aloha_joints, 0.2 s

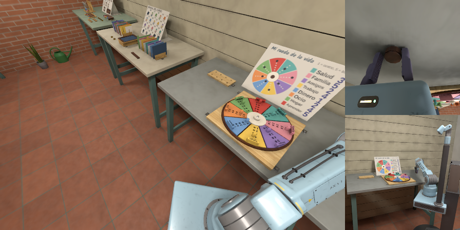R joints 53 69 -37 40 6 93 -148, 379 -634 866, 0 0 -100, -70 72 0, 42. Torso joints 464. Base. Camera 17 197 1449, 64 11 -76, 16 -99 0
[0.922, 1.204, -0.639, 0.690, 0.113, 1.631, -2.578, 0.59, 0.464, 0.000, 0.000, 0.000]

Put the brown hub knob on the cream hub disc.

[0.922, 1.203, -0.639, 0.688, 0.111, 1.634, -2.578, 0.03, 0.464, 0.000, 0.000, 0.000]
